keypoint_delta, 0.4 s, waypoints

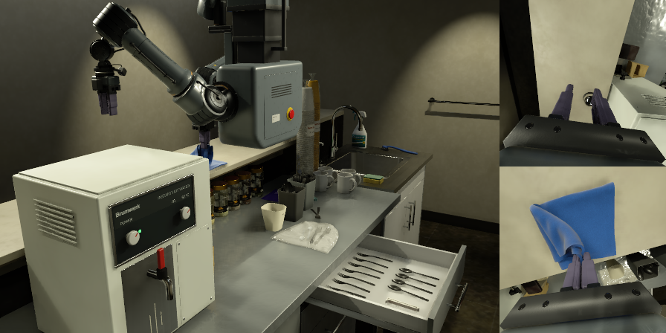R -197 430 1857, 0 100 -1, 66 1 75, 6. L -499 235 1571, 0 100 0, 80 0 -60, 36. Base. Camera 1667, 0 27 96, 100 2 0

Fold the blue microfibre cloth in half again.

R519524522504499504498499498 L501500500498500500499500501 B500500500
